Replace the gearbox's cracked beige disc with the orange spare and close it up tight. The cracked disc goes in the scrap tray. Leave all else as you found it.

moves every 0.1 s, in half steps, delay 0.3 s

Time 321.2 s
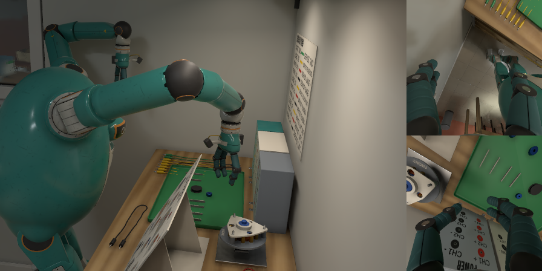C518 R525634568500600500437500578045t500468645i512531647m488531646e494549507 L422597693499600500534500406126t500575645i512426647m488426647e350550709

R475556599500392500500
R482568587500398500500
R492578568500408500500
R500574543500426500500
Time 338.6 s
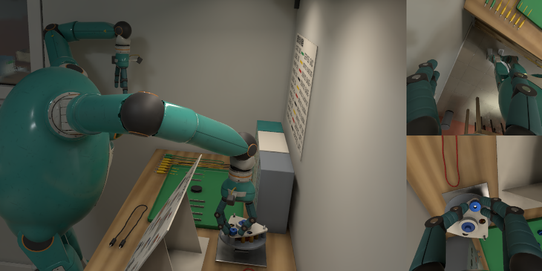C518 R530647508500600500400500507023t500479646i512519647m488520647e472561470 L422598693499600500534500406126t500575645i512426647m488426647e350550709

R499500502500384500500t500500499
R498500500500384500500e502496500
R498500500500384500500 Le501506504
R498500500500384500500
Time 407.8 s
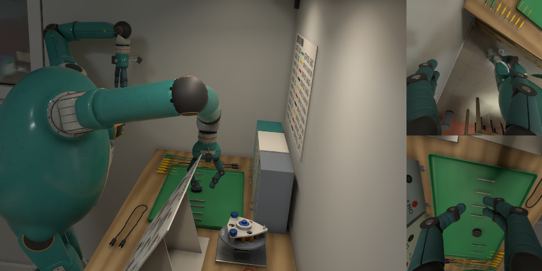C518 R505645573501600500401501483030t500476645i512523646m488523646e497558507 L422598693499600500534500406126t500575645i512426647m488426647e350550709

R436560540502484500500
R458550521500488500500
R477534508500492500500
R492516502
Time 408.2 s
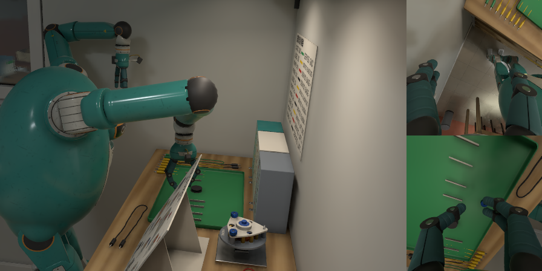C518 R488656589500600500405500468030t500476645i512523646m488523646e502563525 L422598693499600500534500406126t500575645i512426647m488426647e350550709

hold
hold
hold
hold
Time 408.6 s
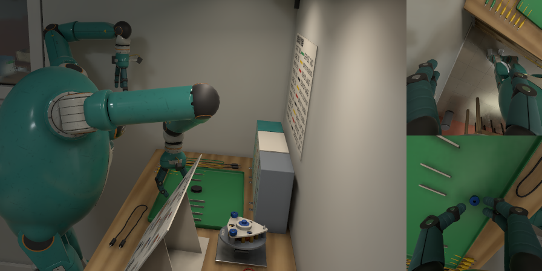C518 R483662590501600500407500464030t500476645i512523646m488523646e503566528 L422598693499600500534500406126t500575645i512426647m488426647e350550709

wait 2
R501512498
R503526497
R503526497
R502518500
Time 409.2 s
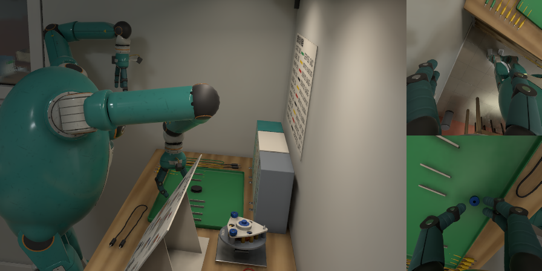C518 R483663590501600500407501464030t500476645i512523646m488523646e503567528 L422598693499600500534500406126t500575645i512426647m488426647e350550709

R500510500
hold
hold
Rt500503500i500496500m500496500
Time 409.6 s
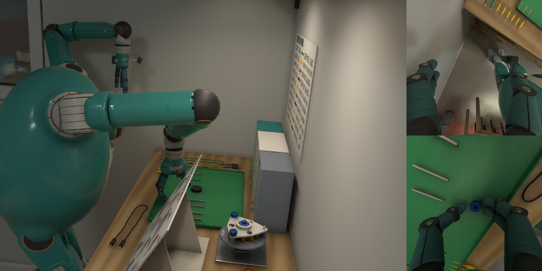C518 R484667590500600500407500464030t500476645i512523646m488523646e504570529 L422598693499600500534500406126t500575645i512426647m488426647e350550709

Rt500511500i500488500m500489500
Rm500489500
Rt500503500i500499500m500499500
Rt500503499i500498499m500497499
Rt500507497i500495498m500494498
R500496502t500510496i500492497m500491497
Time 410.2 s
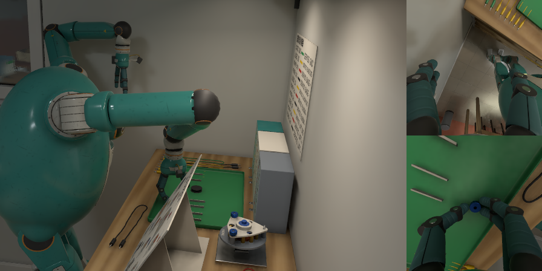C518 R484667590500600500407500464014t500484645i512515647m488515647e504570529 L422598693499600500534500406126t500575645i512426647m488426647e350550709

R504476501500498502500t500507497i500494498m500494498
R512452499500496502500t500507497i500494498m500493498
R528438487500492500500
R544436471500488500500t500508498e483454448
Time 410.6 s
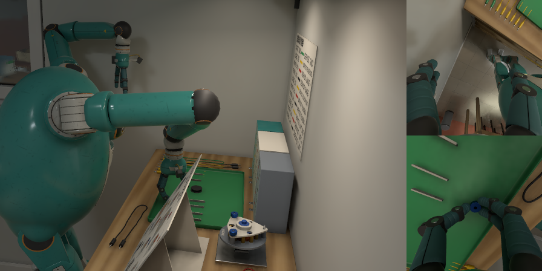C518 R484666590500600500407500464012t500485644i512514646m488515646e504569528 L422598693499600500534500406126t500575645i512426647m488426647e350550709

R561442444500484500500t500508497i500493498e478458425
R572448423498482500500
R577460409499480502500m500492497
R578466405500480500500
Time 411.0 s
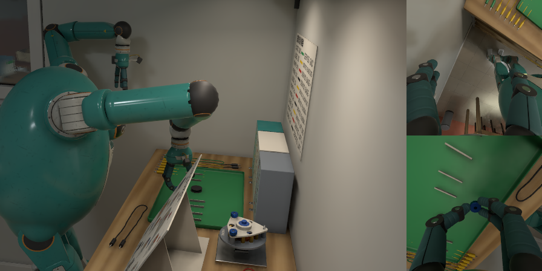C518 R491653586500600501410501457012t500485645i512514646m488515646e500559516 L422597693499600500534500406126t500575645i512426647m488426647e350550709

R575476402500480500500
R575480402500482500500e460494429
R576486399500482500500
R578488399498480500500
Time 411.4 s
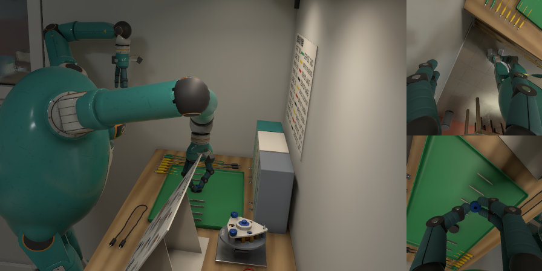C518 R508645566500600500417500445012t500485645i512514646m488514646e492557495 L422598693499600500534500406126t500575645i512426647m488426647e350550709

R578494399498480500500
R581492402500480498500
R580496405500480498500
R579500411500480500500
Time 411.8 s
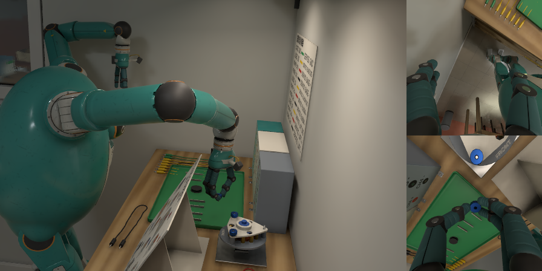C518 R526642544499600500425500433012t500485645i512514646m488514646e485558484 L422598693499600500534500406126t500575645i512426647m488426647e350550709

R575504428500484500500e511508510
R566506449500488498500
R550508476500492498500
R533510492498494499500
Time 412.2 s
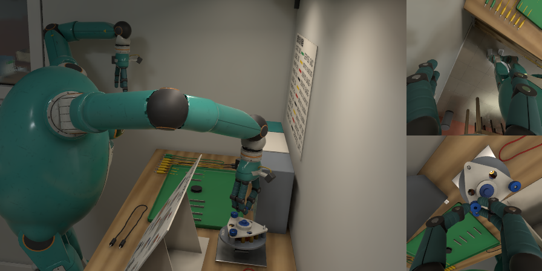C518 R543641523499600501435500424012t500485645i512514646m488514646e485561482 L422598693499600500534500406126t500575645i512426647m488426647e350550709

R517510502
hold
hold
hold
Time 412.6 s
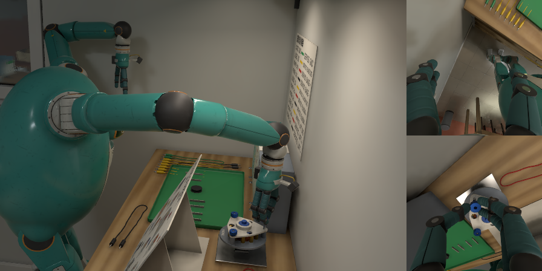C518 R553643518500600500440500420012t500485645i512514646m488514646e489563486 L422597693499600500534500406126t500575645i512426647m488426647e350550709

hold
hold
hold
R498508499502502500500
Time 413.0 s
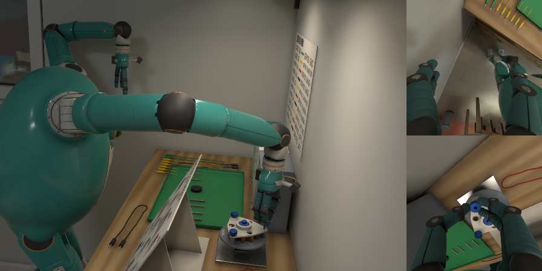C518 R553644519500600500440500420012t500485645i512514646m488514646e489563486 L422598693499600500534500406126t500575645i512426647m488426647e350550709

R495516497502504500500
R495520497
R498516500
R500510500
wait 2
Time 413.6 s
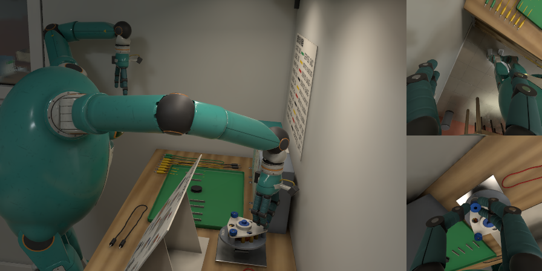C518 R552647518500600500439501421012t500485645i512514646m488514646e489565486 L422598693499600500534500406126t500575645i512426647m488426647e350550709

hold
R500502500500544500500
R500502500500590500500
R500502500500606502500
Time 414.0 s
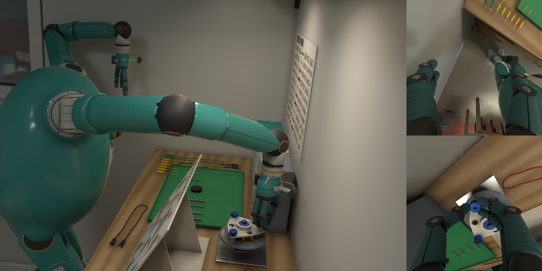C518 R552647518500600500439500421012t500485645i512514646m488514646e489565486 L422598693499600500534500406126t500575645i512426647m488426647e350550709

R502502500500606502500
R501502498500606500500e501490506
R500502498500606500500
R500502498500606500500
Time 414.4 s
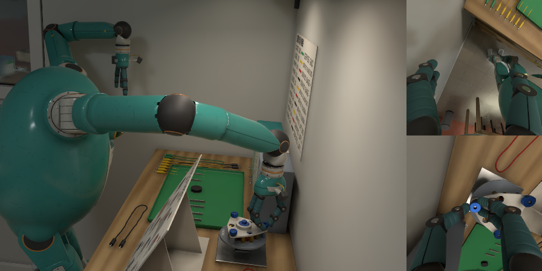C518 R553648518500600500402500482012t500485645i512513646m488514646e489564486 L422598693499600500534500406126t500575645i512426647m488426647e350550709

R500502498500606500500
R500502498500606500500
R500502498500606500500e501490506
R500502498500606502500
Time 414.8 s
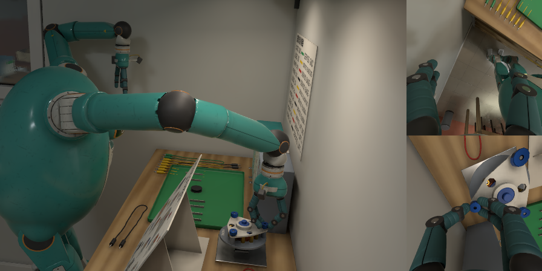C518 R553648517500600500418500557012t500485645i512513646m488514646e489563487 L422598693499600500534500406126t500575645i512426647m488426647e350550709

R500502498500608502500
R498502499500608500500
R498502499500606500500
R498502499500606500500e501488506
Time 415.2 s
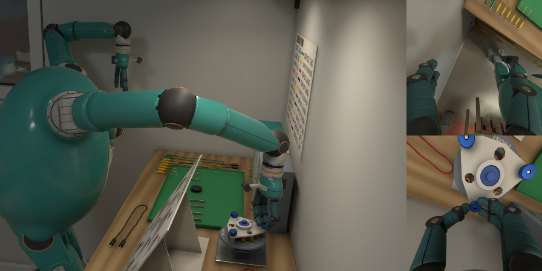C518 R552648517500600501485499599012t500485645i512513646m488514646e489561488 L422598693499600500534500406126t500575645i512426647m488426647e350550709

R498502499498598500500
R498502499498562500500
hold
R500502498
